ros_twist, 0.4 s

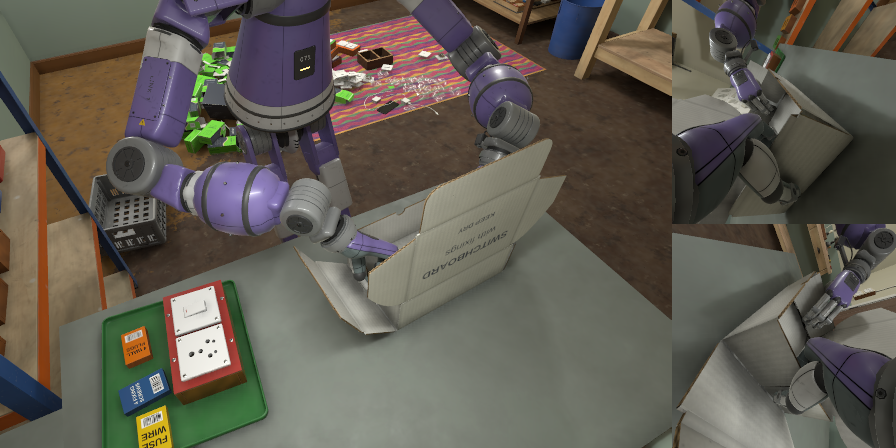R 501 -128 30, 52 -13 -84, 11 99 -9, 0, tips 17 38 124, 24 50 126, 7 50 124, -10 43 56. L 499 94 40, 43 -9 -90, 9 99 -6, 46, tips 15 -16 125, 21 -77 126, 4 -76 125, -13 -77 122. Base. Camera 820 -409 677, -58 35 -74, 54 84 -3

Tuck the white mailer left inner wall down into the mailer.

right_twist: {linear: {x: 0.002, y: -0.001, z: 0.006}, angular: {x: 0.00, y: 0.00, z: 0.00}}
right_gripper: {position: 0.000}
right_thumb: {thumb_x: 0.001, thumb_y: 0.008, thumb_z: -0.007}
right_index: {index_x: -0.001, index_y: -0.001, index_z: -0.001}
right_middle: {middle_x: 0.000, middle_y: -0.007, middle_z: -0.003}
right_ring: {ring_x: 0.000, ring_y: 0.000, ring_z: 0.000}
left_twist: {linear: {x: -0.004, y: 0.019, z: -0.009}, angular: {x: 0.07, y: -0.09, z: 0.05}}
left_gripper: {position: 0.041}
left_thumb: {thumb_x: 0.000, thumb_y: -0.010, thumb_z: -0.001}
left_index: {index_x: 0.001, index_y: 0.002, index_z: -0.003}
left_middle: {middle_x: 0.000, middle_y: 0.005, middle_z: 0.000}
left_ring: {ring_x: 0.000, ring_y: 0.011, ring_z: 0.000}
cmd_vel: {linear: {x: 0.000, y: 0.000}, angular: {z: 0.000}}
